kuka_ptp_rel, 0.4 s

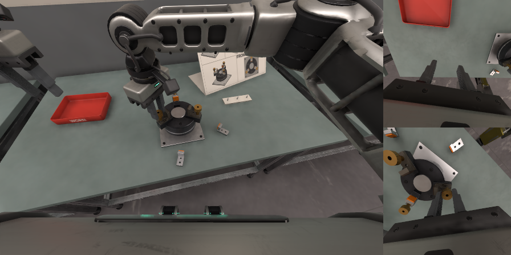R joints 96 -4 -92 84 -84 88 25, 376 103 998, -1 0 -100, -88 47 1, 24. L joints 99 77 -79 110 -81 108 -146, 371 371 1083, 0 0 -100, 0 -100 0, 50. Torso joints 430. Base. Head 0 55. Camera 112 0 1293, 57 0 -82, 0 -100 0

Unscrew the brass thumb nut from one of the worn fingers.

R: PTP_REL {A1 -0.79, A2 -0.17, A3 0.86, A4 -0.19, A5 -0.93, A6 1.08, A7 -33.68}
R: GRIP(20.1)
